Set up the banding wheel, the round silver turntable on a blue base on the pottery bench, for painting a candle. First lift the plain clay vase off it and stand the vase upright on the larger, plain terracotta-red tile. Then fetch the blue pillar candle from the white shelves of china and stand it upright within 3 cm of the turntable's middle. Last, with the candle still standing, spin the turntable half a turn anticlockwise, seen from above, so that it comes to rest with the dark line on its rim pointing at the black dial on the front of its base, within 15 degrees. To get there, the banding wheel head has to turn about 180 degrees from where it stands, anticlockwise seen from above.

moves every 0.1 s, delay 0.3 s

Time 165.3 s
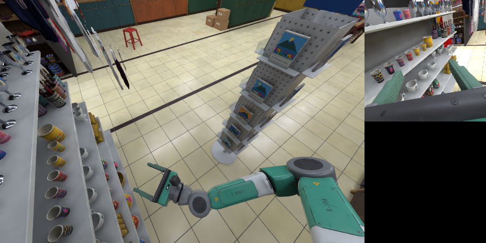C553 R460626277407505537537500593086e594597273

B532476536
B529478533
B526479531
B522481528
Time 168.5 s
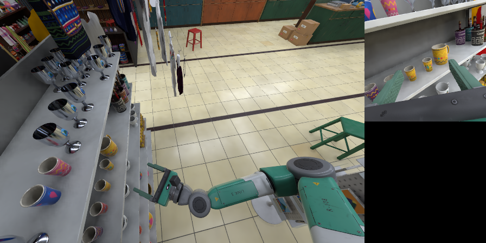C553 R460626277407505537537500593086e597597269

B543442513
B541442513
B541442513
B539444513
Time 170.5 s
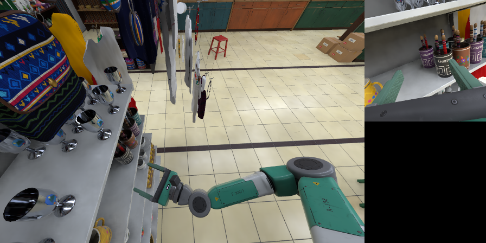C553 R460626277407505536536500593086e597597269

hold
R500502500
R500506500e500506500
R500511500e500512500
R500515500e500516501
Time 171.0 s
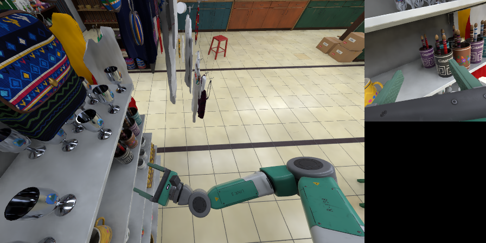C553 R460626277407505536536500593086e597597269

R500519500e500519500
R500523500e500522499
R500527500e500525498
R500526500e500525499
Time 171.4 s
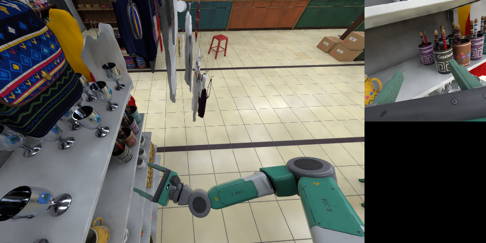C553 R460626277407506536536500593086e597598269

R500524500e500524499
R500522500e500522500
R500522500e500521500
R500521500e500520500
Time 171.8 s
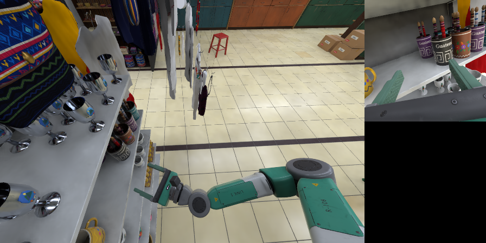C553 R460628277407505536536500593086e597599269

R500520500e500519500
R500519500e500519500
R500519500e500520500
R500519500e500520501
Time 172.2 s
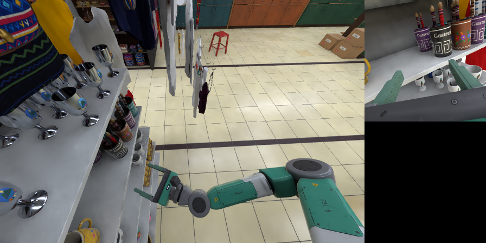C553 R460628277407505536536500593086e596599268

R500521500e500521500
R500522500e500521500
R500521500e500520500
R500519500e500519500
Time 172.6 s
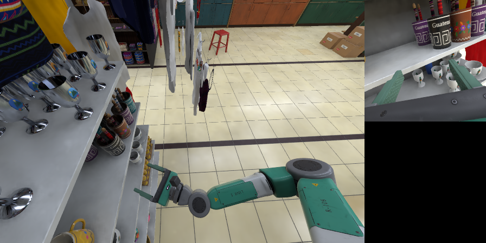C553 R460628277407505536536500593086e596597269

R500519500e500519500
R500519500e500519500
R500519500e500519500
R500518500e500518500
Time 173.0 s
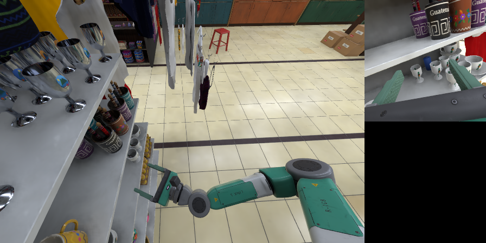C553 R460628277407505536536500593086e596599268

R500518500e500518501
R500519500e500519501
R500520500e500521500
R500521500e500521500
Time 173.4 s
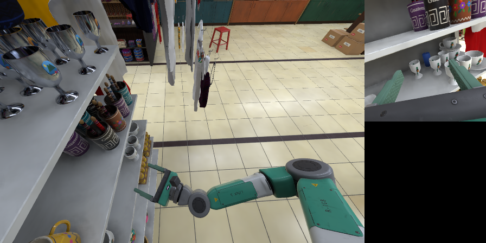C553 R460628277407505536536500593086e596599269

R500520500e500521500
R500521500e500521500
R500521500e500521500
R500519500e500519501
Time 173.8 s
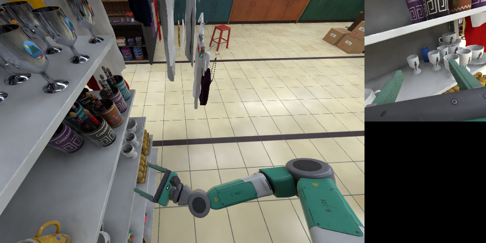C553 R460628277407505536536500593086e596599269

R500515500e501517502
R500510500e501512502
R500506500e500507501
hold
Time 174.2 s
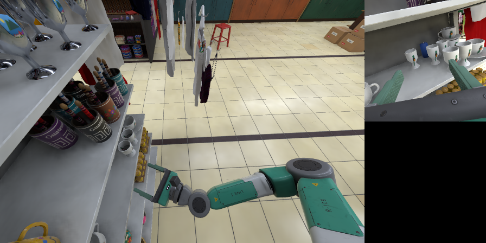C553 R460627277407506536536500593086e596597269

hold
hold
R486503500500501499500
R470505500499503498500
R453507499499504498500
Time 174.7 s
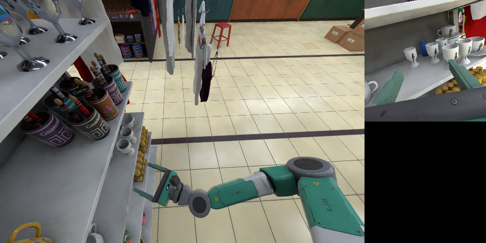C553 R460626277407505536536500593086e597598269

R447509499499505498500
R444510498498505497500
R443510498498505497500
R444510498498505497500
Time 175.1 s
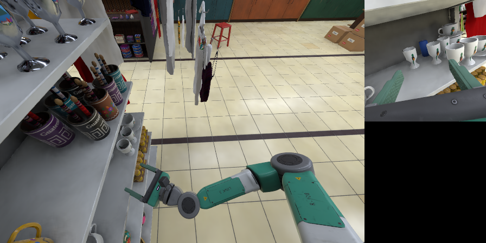C553 R446628277409508540540500592086e578605277

R443510498498506496500e437519497
R444510498499506496500
R445510498499505497500
R456508499499504498500
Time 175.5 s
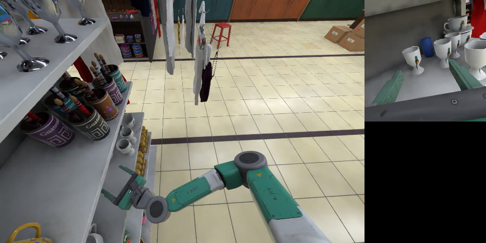C553 R423632277412512546546500589086e552613278

R468506499499503498500
R484503499
hold
hold
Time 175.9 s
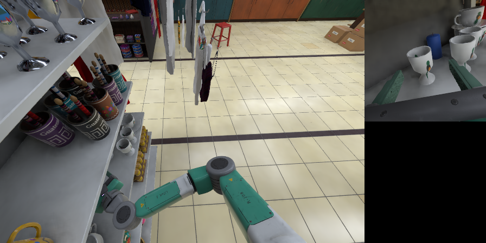C553 R402636276416517552552500585086e531616275

hold
hold
R491502506
R483503511
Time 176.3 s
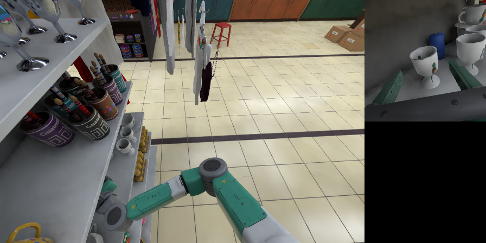C553 R400636276416517552553500585086e530615275

R477504514
R478504514
R480504513
R483503512
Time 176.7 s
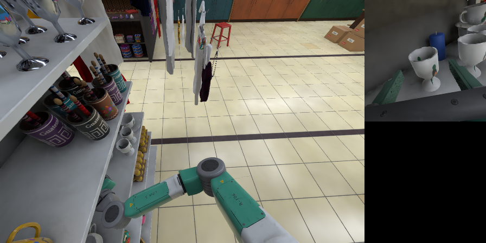C553 R395637279416517552553500585086e525614274

R490502507
hold
R500501500
R500501500499500500460
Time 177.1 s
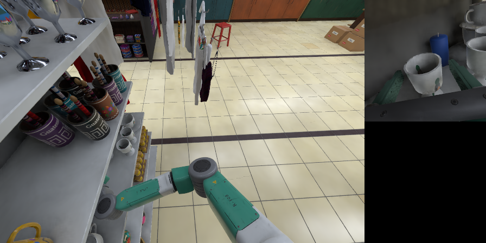C553 R387639284416517552553500585086e519613274

R500500500500500500460
R500500500500500500464
hold
hold
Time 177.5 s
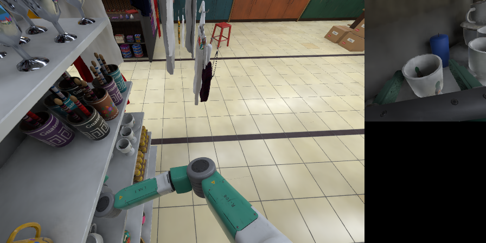C553 R387639284416518552553500585067e519613274

hold
R495495493500496500500
R490491485500491500500
R484492476500486500500
R481496470500483500500
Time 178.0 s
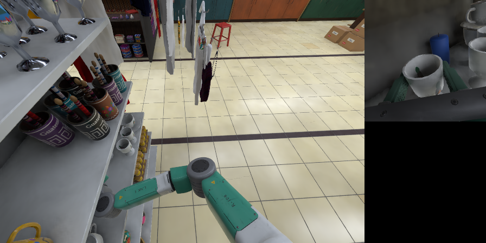C553 R387639284416518552552500585059e518612274

R479499467500481500500
R480500467500481500500
R481500468500481500500
R483501470500482500500
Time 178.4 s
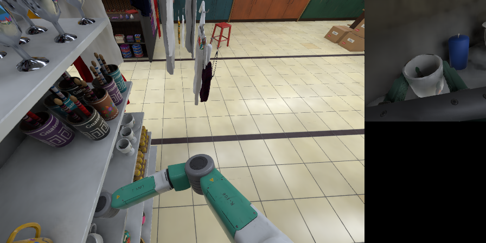C553 R380636273408518534534500594059e515608276

R487505478500487500500
R493510488500493500527
R498508495
hold
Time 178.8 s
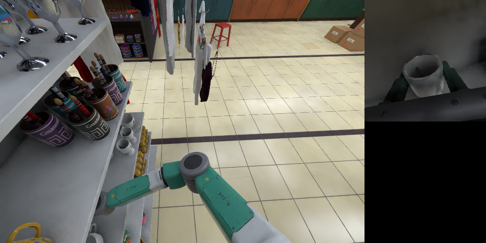C553 R373636262402517512512500599059e512606276

hold
hold
hold
R513497499500499500500
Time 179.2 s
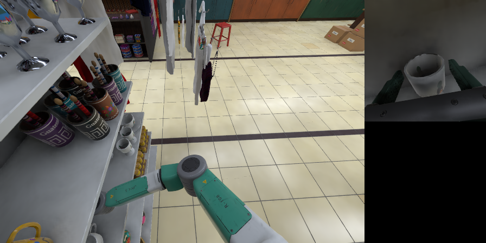C553 R371639259402517505505500600086e511608274

R528494499
R544491500500498500500
R549490502500499500500
R542492509500505500500
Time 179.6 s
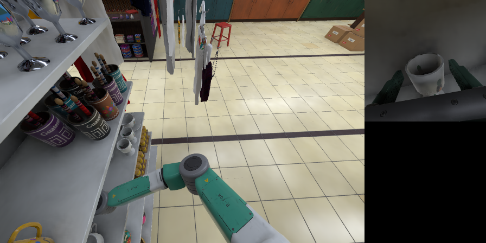C553 R376638259402517505505500600086e516607277

R529495516499512500500
R509499521499516500500
R495503525500518500475
R487504526501519500500
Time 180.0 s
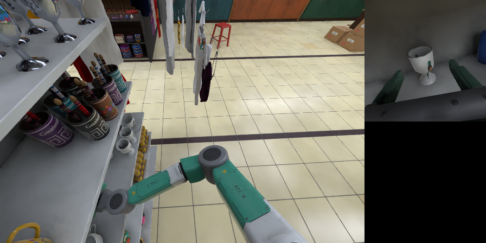C553 R393635262402518512512500599086e531606282

R486504528500520500500
R485504530500520500500
R484503531500520500500
R483501532500520500500
